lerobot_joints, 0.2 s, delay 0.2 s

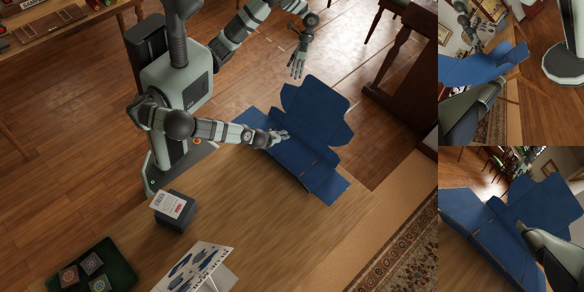R joints 131 12 45 103 6 -21 -65, 456 54 882, 0 3 -100, 16 99 3, 21, tips 47 87 62, 21 116 87, 3 126 81, -15 124 80. L joints 156 27 -68 101 -60 -53 -90, 297 486 904, -6 13 -99, -42 90 14, 25, tips 46 -87 63, 23 -120 82, 4 -129 86, -15 -122 82. Torso joints 605. Base. Camera 770 -635 2017, -34 42 -84, 76 65 1
{"right_j1.pos": 130.8, "right_j2.pos": 12.2, "right_j3.pos": 44.6, "right_j4.pos": 102.8, "right_j5.pos": 5.6, "right_j6.pos": -20.8, "right_j7.pos": -65.0, "right_grip.pos": 26, "right_thumb_x.pos": 46.9, "right_thumb_y.pos": 87.3, "right_thumb_z.pos": 62.3, "right_index_x.pos": 21.2, "right_index_y.pos": 116.2, "right_index_z.pos": 86.6, "right_middle_x.pos": 3.2, "right_middle_y.pos": 126.3, "right_middle_z.pos": 81.5, "right_ring_x.pos": -14.9, "right_ring_y.pos": 123.7, "right_ring_z.pos": 79.8, "left_j1.pos": 156.4, "left_j2.pos": 27.2, "left_j3.pos": -68.1, "left_j4.pos": 100.8, "left_j5.pos": -60.4, "left_j6.pos": -52.9, "left_j7.pos": -89.8, "left_grip.pos": 31, "left_thumb_x.pos": 46.3, "left_thumb_y.pos": -87.0, "left_thumb_z.pos": 62.6, "left_index_x.pos": 22.5, "left_index_y.pos": -120.4, "left_index_z.pos": 81.5, "left_middle_x.pos": 3.7, "left_middle_y.pos": -128.7, "left_middle_z.pos": 85.9, "left_ring_x.pos": -14.6, "left_ring_y.pos": -122.0, "left_ring_z.pos": 82.0, "t1.pos": 605.0, "forward.pos": 0.0, "left.pos": 0.0, "turn_left.pos": 0.0}

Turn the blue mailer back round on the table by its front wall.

{"right_j1.pos": 130.8, "right_j2.pos": 12.2, "right_j3.pos": 44.6, "right_j4.pos": 102.8, "right_j5.pos": 5.6, "right_j6.pos": -20.8, "right_j7.pos": -65.0, "right_grip.pos": 61, "right_thumb_x.pos": 58.2, "right_thumb_y.pos": 33.3, "right_thumb_z.pos": 94.5, "right_index_x.pos": 18.5, "right_index_y.pos": 95.8, "right_index_z.pos": 101.0, "right_middle_x.pos": 3.2, "right_middle_y.pos": 105.2, "right_middle_z.pos": 98.2, "right_ring_x.pos": -12.8, "right_ring_y.pos": 110.9, "right_ring_z.pos": 92.2, "left_j1.pos": 156.4, "left_j2.pos": 27.2, "left_j3.pos": -68.1, "left_j4.pos": 100.8, "left_j5.pos": -60.4, "left_j6.pos": -52.9, "left_j7.pos": -89.8, "left_grip.pos": 31, "left_thumb_x.pos": 46.8, "left_thumb_y.pos": -87.2, "left_thumb_z.pos": 63.1, "left_index_x.pos": 22.5, "left_index_y.pos": -120.2, "left_index_z.pos": 81.7, "left_middle_x.pos": 4.3, "left_middle_y.pos": -128.6, "left_middle_z.pos": 86.0, "left_ring_x.pos": -15.1, "left_ring_y.pos": -121.7, "left_ring_z.pos": 81.3, "t1.pos": 605.0, "forward.pos": 0.0, "left.pos": -0.1, "turn_left.pos": 0.0}
